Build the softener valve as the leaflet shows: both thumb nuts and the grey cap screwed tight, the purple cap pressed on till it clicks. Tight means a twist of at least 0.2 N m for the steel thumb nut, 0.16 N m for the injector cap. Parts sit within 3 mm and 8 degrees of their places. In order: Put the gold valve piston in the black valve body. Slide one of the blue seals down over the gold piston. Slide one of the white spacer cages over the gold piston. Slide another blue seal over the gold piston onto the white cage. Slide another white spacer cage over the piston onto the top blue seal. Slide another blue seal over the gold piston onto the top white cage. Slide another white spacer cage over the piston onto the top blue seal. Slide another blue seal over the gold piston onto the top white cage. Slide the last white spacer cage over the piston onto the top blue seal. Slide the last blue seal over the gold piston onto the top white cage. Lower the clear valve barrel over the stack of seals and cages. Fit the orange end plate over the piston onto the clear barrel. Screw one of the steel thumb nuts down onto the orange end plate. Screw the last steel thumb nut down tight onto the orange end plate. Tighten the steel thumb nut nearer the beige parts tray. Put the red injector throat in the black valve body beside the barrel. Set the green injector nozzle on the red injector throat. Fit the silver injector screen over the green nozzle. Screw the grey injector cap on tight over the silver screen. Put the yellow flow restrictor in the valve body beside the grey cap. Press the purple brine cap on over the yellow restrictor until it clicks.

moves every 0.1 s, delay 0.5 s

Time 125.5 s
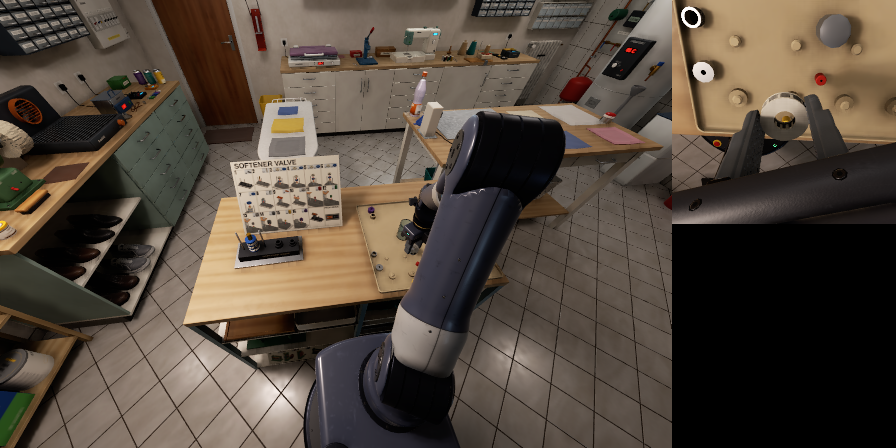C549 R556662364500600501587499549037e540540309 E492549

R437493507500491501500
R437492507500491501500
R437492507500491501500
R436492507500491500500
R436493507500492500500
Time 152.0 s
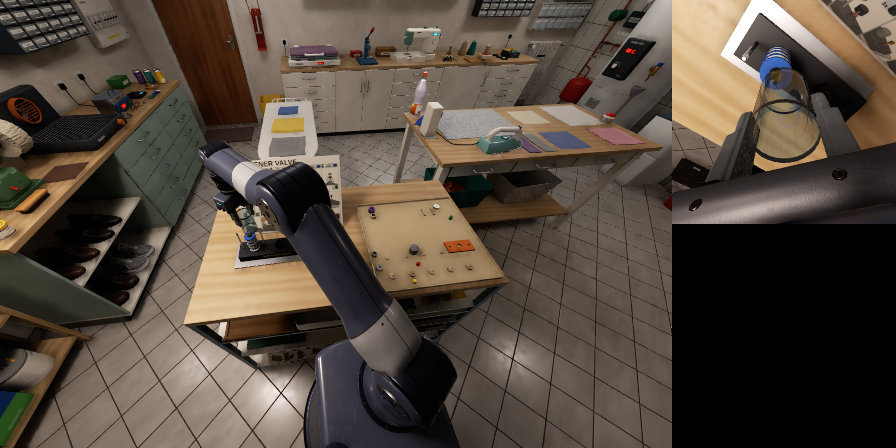C549 R420643377499600500546501589048e479567319 E492549

hold
hold
hold
R502498499
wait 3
R501500500
R501502500
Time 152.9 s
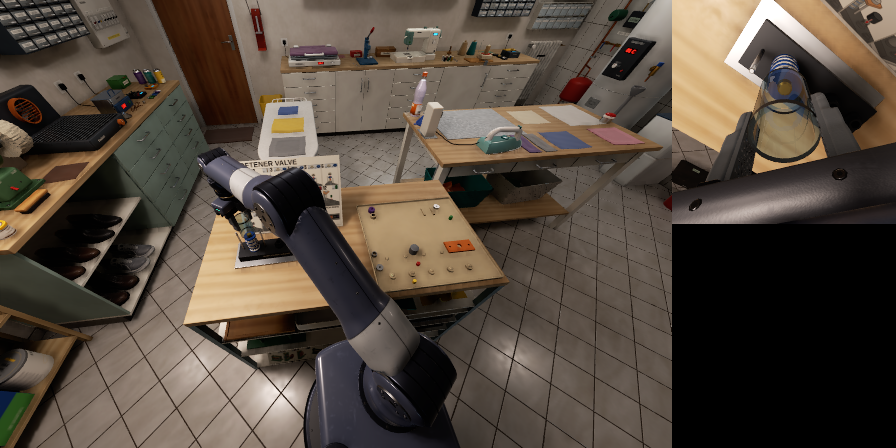C549 R419646377499600500546501589048e479567319 E492549

R501504500
R501505499
R501505499
R502503499
R502503499
R501503499
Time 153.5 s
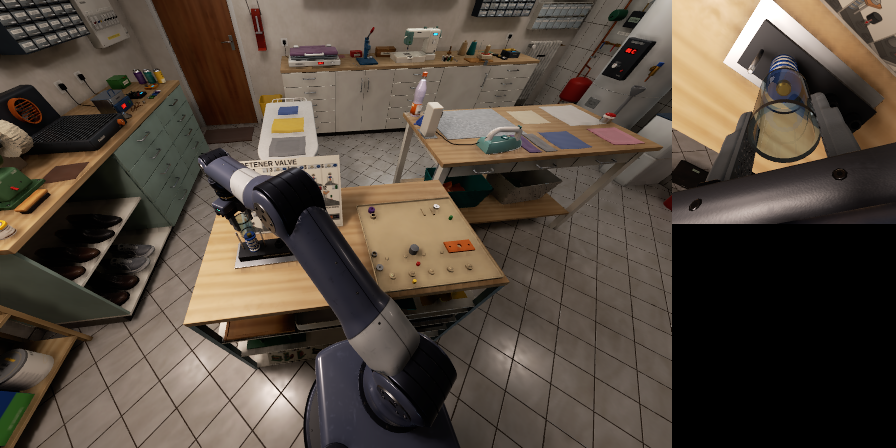C549 R419647377499600500546501589048e478568319 E492549

R501504499
R501503499
R501503499
R501503499
hold
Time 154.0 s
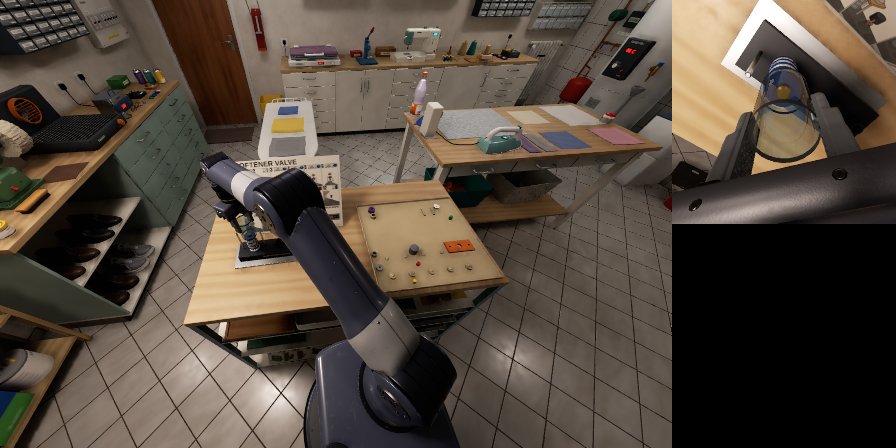C549 R419650377499600500546501589048e478569320 E492549

hold
hold
R501506499
R501515499
R501520499
